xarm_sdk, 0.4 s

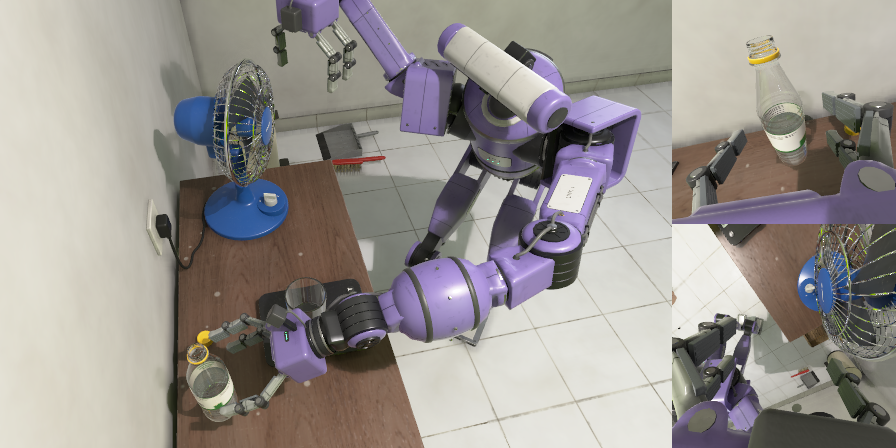R 419 -342 1161, 0 0 -100, 0 -100 0, 128. L 931 -168 915, 63 -66 -40, -72 -69 0, 110. Camera 1118 170 1662, -56 -36 -74, -54 84 0
right.set_servo_cartesian([418.9, -341.7, 1160.6, 179.9, 0.0, 0.0])
right.set_gripper_position(850)
left.set_servo_cartesian([931.4, -167.7, 915.0, 179.9, -66.3, -46.0])
left.set_gripper_position(727)

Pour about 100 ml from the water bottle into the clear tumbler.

right.set_servo_cartesian([418.5, -341.8, 1160.8, 180.0, 0.0, 0.0])
left.set_servo_cartesian([957.8, -193.9, 900.0, 179.6, -66.8, -45.3])
left.set_gripper_position(588)
